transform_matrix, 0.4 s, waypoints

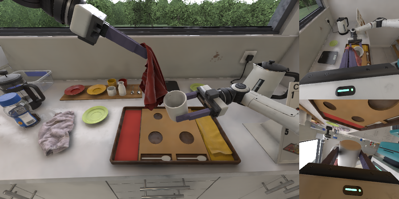R 469 -116 158, -16 98 -15, -98 -17 -10, 76. L 500 -8 358, 15 -83 -54, -99 -17 -1, 2. Base. Head -3 39. Camera 156 -5 464, 78 -4 -63, -5 -100 0
right matrix: 0.122 -0.980 -0.158 0.469 -0.127 -0.174 0.977 -0.116 -0.984 -0.099 -0.145 0.158; gripper: 0.076
left matrix: 0.084 -0.986 0.145 0.500 -0.533 -0.168 -0.829 -0.008 0.842 -0.008 -0.540 0.358; gripper: 0.002
base: 0.000 0.000 0.000
head: -0.053 0.680

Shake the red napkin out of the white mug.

right matrix: 0.119 -0.981 -0.156 0.469 -0.128 -0.171 0.977 -0.120 -0.985 -0.096 -0.146 0.152; gripper: 0.065
left matrix: 0.083 -0.986 0.146 0.501 -0.525 -0.168 -0.834 -0.004 0.847 -0.008 -0.531 0.366; gripper: 0.001
